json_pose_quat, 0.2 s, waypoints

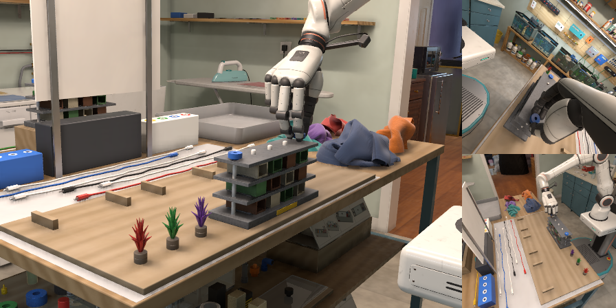R 523 -69 1014, 1 0 -100, -4 100 0, 18, tips 22 45 177, 34 86 179, 9 83 178, -14 57 93, -30 55 84. Base. Camera -74 975 1233, 59 -78 -23, -79 -61 3
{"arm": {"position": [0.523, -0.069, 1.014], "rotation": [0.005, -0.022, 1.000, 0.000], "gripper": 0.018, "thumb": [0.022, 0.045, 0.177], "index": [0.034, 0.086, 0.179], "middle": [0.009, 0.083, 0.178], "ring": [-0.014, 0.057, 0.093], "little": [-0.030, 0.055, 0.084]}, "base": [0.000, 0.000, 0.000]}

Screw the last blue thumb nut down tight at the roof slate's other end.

{"arm": {"position": [0.523, -0.069, 1.013], "rotation": [0.002, -0.020, 1.000, -0.001], "gripper": 0.001, "thumb": [0.024, 0.069, 0.170], "index": [0.032, 0.074, 0.175], "middle": [0.009, 0.076, 0.175], "ring": [-0.014, 0.057, 0.090], "little": [-0.030, 0.056, 0.081]}}
